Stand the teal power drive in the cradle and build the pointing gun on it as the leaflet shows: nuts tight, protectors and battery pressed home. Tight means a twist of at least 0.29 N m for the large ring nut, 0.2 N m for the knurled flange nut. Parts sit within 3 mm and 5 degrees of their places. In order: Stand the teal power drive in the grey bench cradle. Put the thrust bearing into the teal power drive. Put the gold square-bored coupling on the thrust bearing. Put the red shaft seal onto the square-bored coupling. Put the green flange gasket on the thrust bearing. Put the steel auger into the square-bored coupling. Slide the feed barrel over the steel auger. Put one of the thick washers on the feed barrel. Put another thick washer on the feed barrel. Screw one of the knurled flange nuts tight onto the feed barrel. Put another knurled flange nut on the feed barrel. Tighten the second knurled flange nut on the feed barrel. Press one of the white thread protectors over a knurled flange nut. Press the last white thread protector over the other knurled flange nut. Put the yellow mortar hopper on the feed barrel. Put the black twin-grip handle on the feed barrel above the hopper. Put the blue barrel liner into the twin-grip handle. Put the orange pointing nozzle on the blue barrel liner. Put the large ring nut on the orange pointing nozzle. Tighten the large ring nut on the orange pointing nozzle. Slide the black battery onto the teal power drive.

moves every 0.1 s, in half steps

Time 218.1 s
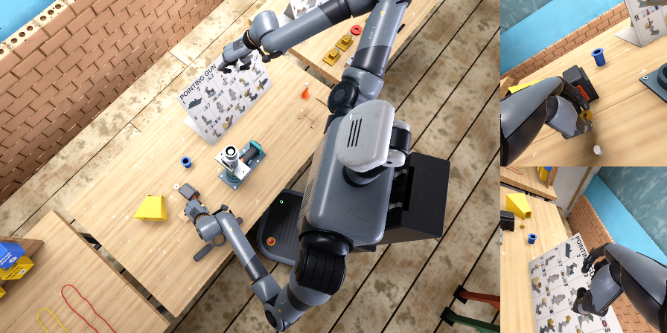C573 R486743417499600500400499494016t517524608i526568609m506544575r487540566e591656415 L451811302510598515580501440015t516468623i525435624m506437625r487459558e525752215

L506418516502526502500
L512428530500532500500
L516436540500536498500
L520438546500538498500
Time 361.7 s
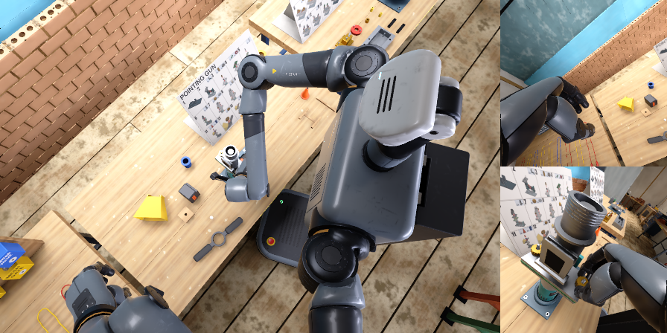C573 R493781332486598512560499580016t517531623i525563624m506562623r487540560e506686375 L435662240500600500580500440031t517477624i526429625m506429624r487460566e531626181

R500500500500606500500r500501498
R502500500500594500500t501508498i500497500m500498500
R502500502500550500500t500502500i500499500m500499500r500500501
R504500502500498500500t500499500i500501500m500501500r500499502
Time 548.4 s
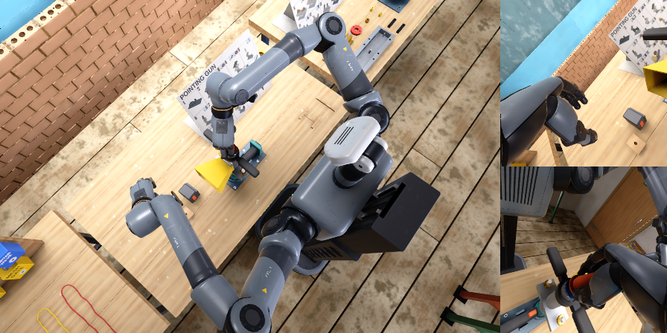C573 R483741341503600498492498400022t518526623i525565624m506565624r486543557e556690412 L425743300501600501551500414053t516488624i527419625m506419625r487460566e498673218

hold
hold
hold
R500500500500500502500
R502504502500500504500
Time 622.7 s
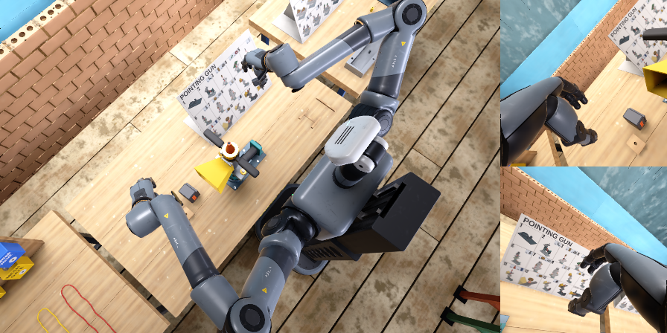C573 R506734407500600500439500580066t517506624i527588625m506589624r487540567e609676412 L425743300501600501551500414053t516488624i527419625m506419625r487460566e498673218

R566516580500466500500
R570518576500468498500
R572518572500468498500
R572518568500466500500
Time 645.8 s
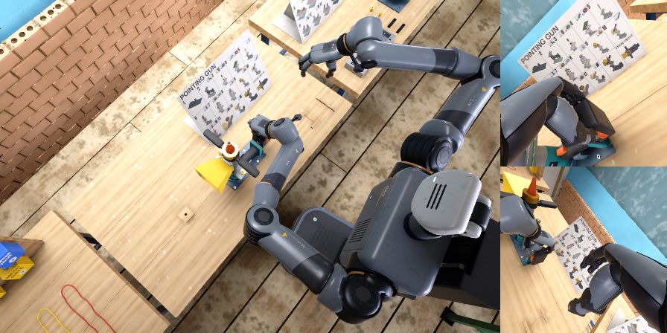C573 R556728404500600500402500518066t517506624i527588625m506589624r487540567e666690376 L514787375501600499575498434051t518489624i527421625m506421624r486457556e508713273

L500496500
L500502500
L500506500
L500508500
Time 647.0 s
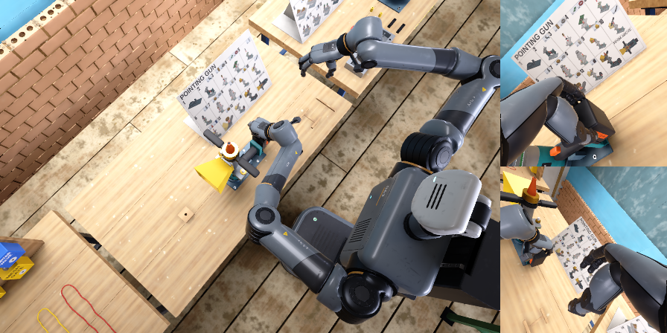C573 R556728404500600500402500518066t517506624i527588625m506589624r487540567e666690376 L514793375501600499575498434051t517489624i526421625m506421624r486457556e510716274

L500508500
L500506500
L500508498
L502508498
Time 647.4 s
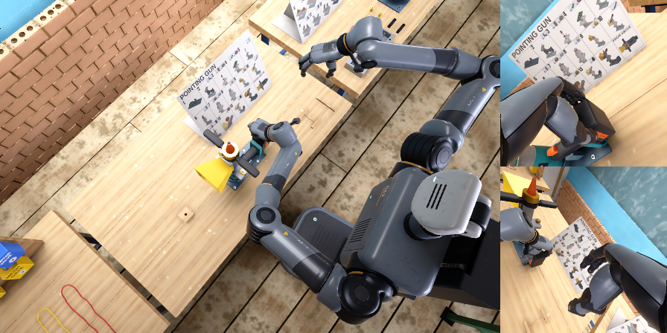C573 R556728404500600500402500518066t517506624i527588625m506589624r487540567e666690376 L514795375501600498575498434051t517489624i526421625m506421624r486457556e510718274

L502508500
L500506500
L500506500
L500506498
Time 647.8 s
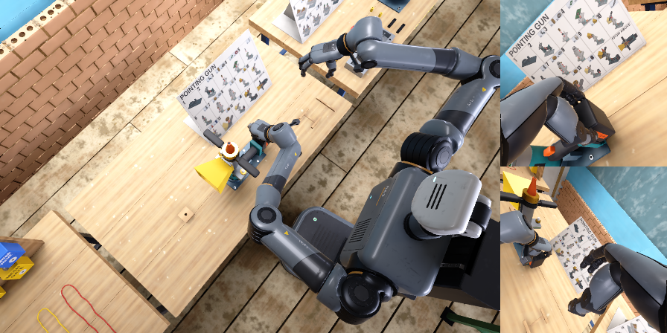C573 R556728404500600500402500518066t517506624i527588625m506589624r487540567e666690376 L514797375501600499575498434051t517489624i526421625m506421624r486457556e511719275

L502508498
L500508498
L500508500
L500508500e502498500
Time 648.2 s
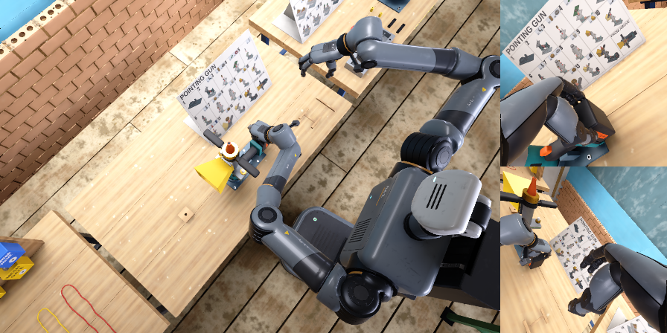C573 R556728404500600500402500518066t517506624i527588625m506589624r487540567e666690376 L514800375501600499575498434051t517489624i526421625m506421624r486457556e512721275

L500508498e502498502
L502506498
L502506498
hold
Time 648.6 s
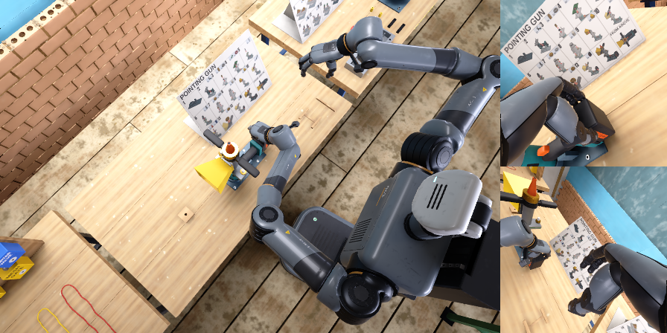C573 R556728404500600500402500518066t517506624i527588625m506589624r487540567e666690376 L514801375501600499575498434051t517489624i527421625m506421624r486457556e512721275

L500498500
hold
L500498500
hold
hold
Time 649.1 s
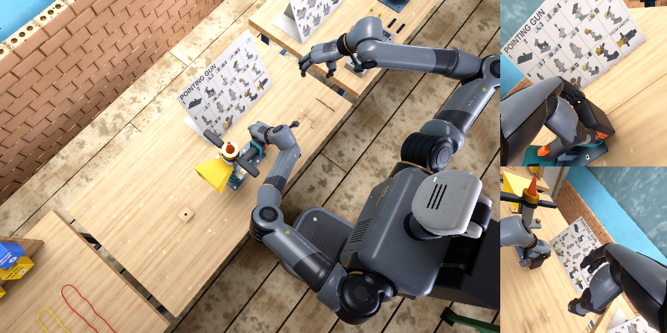C573 R556728404500600500402500518066t517506624i527588625m506589624r487540567e666690376 L514801375501600499575498434051t517489624i526421624m506421624r486457556e512721275

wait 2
L500500500
L500504500
L500508498
L500510498
L500514498
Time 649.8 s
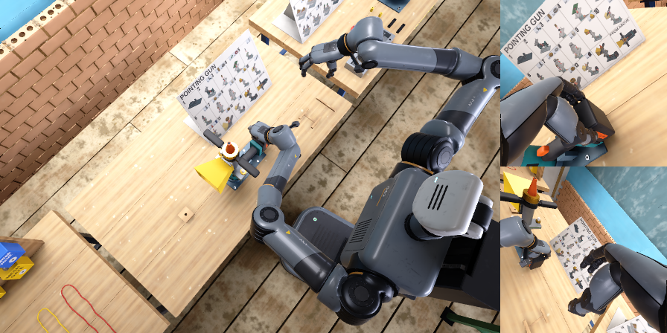C573 R556727403500600500402500518066t517506624i527588625m506589624r487540567e666690376 L514801375501600499575498434051t517489624i526421624m506421624r486457556e513721275

L500518498
L500522498
L498498500
L500498500i498520496m500521494
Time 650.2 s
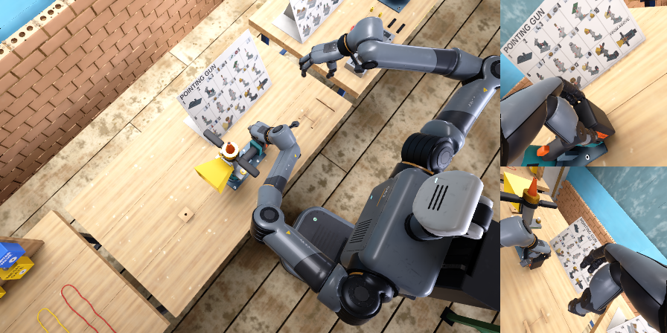C573 R556728404500600500402500518066t517506624i527588625m506589624r487540567e666690376 L513802375502600498575498434051t517489624i526421624m506421624r486457556e513721275

hold
hold
hold
hold
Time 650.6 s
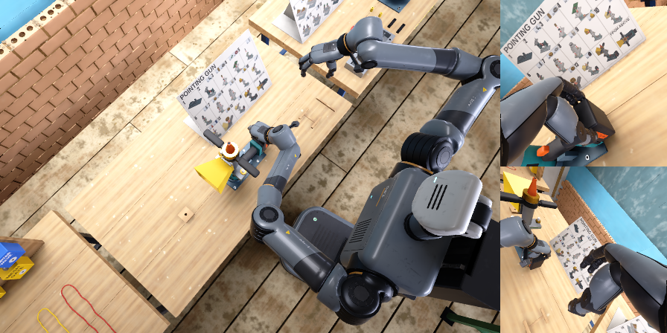C573 R556727404500600500402500518066t517506624i527588625m506589624r487540567e666690376 L513802375501600499575498434051t517489624i526421624m506421624r486457556e513722275

L500498498
hold
L502496498
L502492498
L500490498
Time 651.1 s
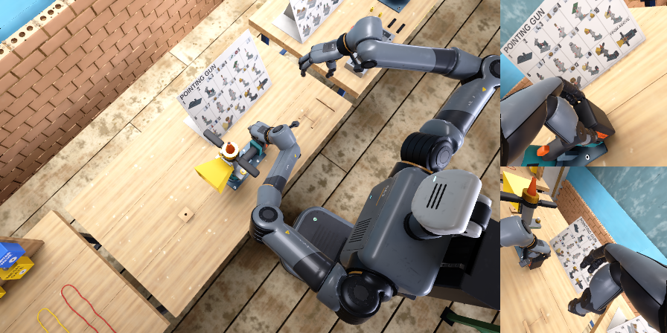C573 R556728404500600500402500518066t517506624i527588625m506589624r487540567e666690376 L514801375501600499575498434051t517489624i527421624m506421624r486457556e512721275

L500488498
L502496498
hold
hold
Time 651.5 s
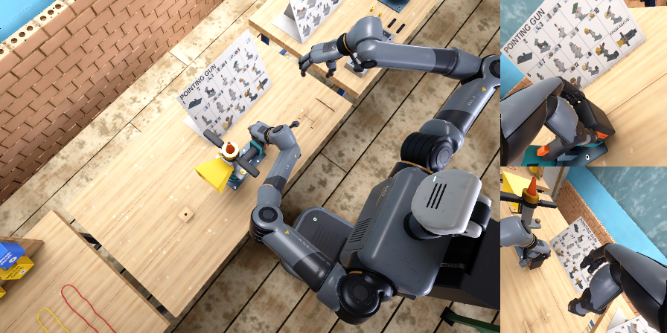C573 R556728404500600500402500518066t517506624i527588625m506589624r487540567e666690376 L514801375501600499575498434051t517489624i527421624m506421624r486457556e512721275

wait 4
L500496500
L498494502
L496494502
L494496504
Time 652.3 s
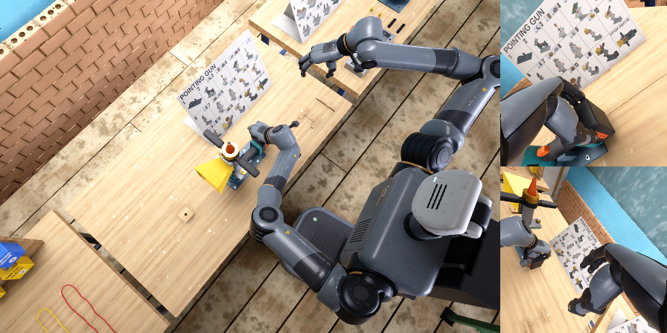C573 R556728404500600500402500518066t517506624i527588625m506589624r487540567e666690376 L513801375501600499575498434051t517489624i526421624m506421624r486457556e513722275

L494496504
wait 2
L498498500t501470494i499514498m500515496
Lt500491499i500504499m500505499
Lt500501500i500499500m500499500
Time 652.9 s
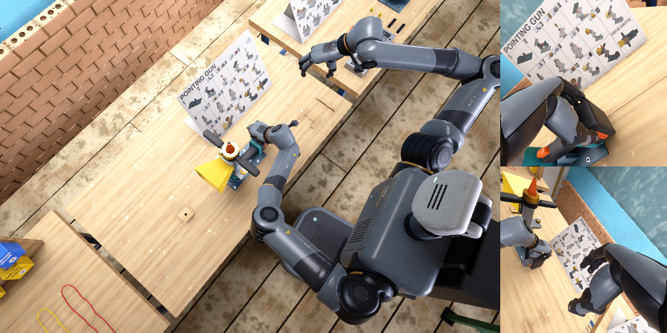C573 R556728404500600500402500518066t517506624i527588625m506589624r487540567e666690376 L513801376501600499575498434053t518491624i527421624m506421624r486457556e513722275

Lt500501500i500498500
Lt500501500i500498500m500498500
Lt500501500i500497500m500497500
Lt500505499i501494500m500494500r500501502
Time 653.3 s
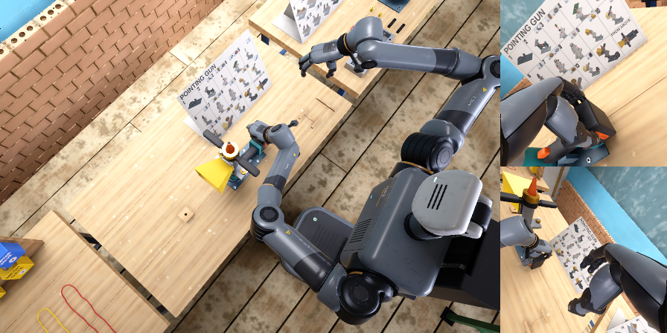C573 R556728404500600500402500518066t517506624i527588625m506589624r487540567e666690376 L512801376501600499575498434059t518494624i527418624m506418624r486457556e513722275

Lt499508499i501489500m500489500r500502506
Lt499506500i501492500m500492500r500503506
Lt499501500i500496500r500502506
L502496498r500501505
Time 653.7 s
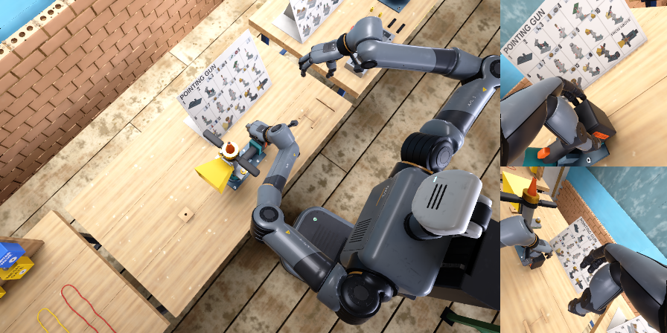C573 R556728404500600500402500518066t517506624i527588625m506589624r487540567e666690376 L512801376501600499575498434073t517499623i528409624m506409624r487460563e513722275

L502482498t500498500
L504464498
L510442498
L524428494t500502500i500498500m500497500r500500501e482460492
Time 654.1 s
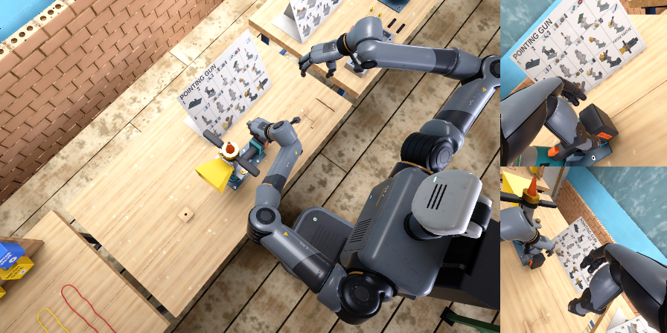C573 R556728404500600500402500518066t517506624i527588625m506589624r487540567e666690376 L514791376501600499575498434072t517498623i528409624m506409624r487460566e511718274

L548428488t500507500i501493500m500492500e486458496
L566436486t500512500i501488500m500487500e494466502
L568446486t500512499i501488499m500487500e498474502
L558458488e502480506
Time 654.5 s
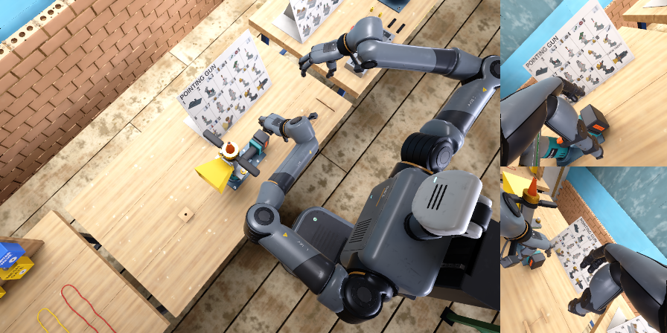C573 R556728404500600500402500518066t517506624i527588625m506589624r487540567e666690376 L527778373501600499575499434096t516511622i529395624m506395625r487460567e509711274

L542470490
L526482494
L512492496
hold
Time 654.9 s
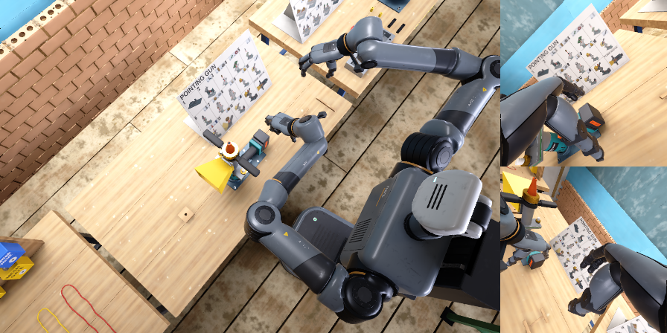C573 R556728404500600500402500518066t517506624i527588625m506589624r487540567e666690376 L532775371501600499575498434096t517512622i529394623m506393625r487460567e509709275

hold
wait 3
L500500502
hold
hold
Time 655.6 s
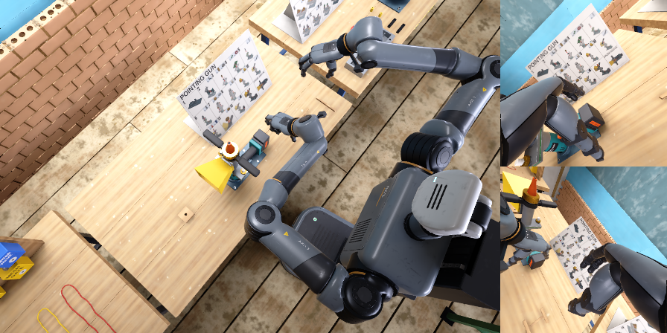C573 R556728404500600500402500518066t517506624i527588625m506589624r487540567e666690376 L532775372501600498575498434096t517512622i529394623m506393625r487460567e509709275

L500500500
hold
hold
hold
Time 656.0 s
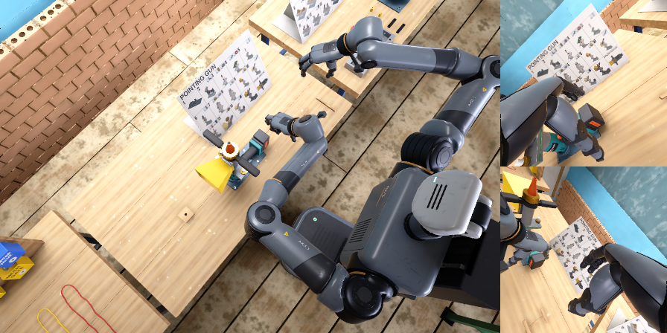C573 R556728404500600500402500518066t517506624i527588625m506589624r487540567e666690376 L532775372501600499575498434096t517512622i529394623m506393625r487460567e509709275

hold
hold
hold
hold
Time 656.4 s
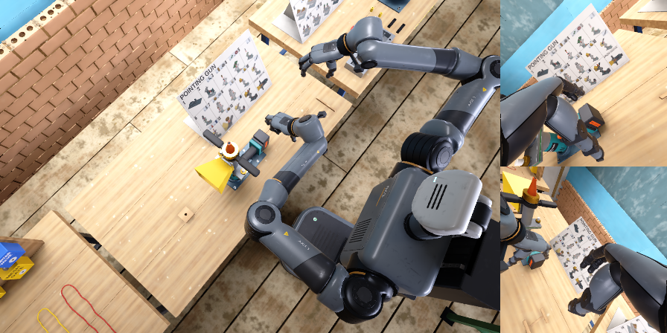C573 R556728404500600500402500518066t517506624i527588625m506589624r487540567e666690376 L532775372501600498575498434096t517512622i529394623m506393625r487460567e509709275

done
